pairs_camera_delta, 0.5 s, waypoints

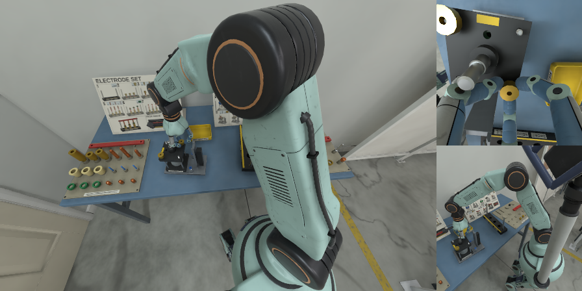R -164 -16 643, -1 59 81, 41 -74 54, 20, tips 0 -17 147, 15 9 146, -16 10 146. Base. Head -24 54. Camera 1520, 0 -58 -81

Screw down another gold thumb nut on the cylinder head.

position x=+0 y=-1 z=-1 grip=+16 thumb thumb_x=+0 thumb_y=-9 thumb_z=+0 index index_x=+7 index_y=+3 index_z=+0 middle middle_x=-7 middle_y=+4 middle_z=+0 | base forward=+0 left=+0 turn_left=+0.0
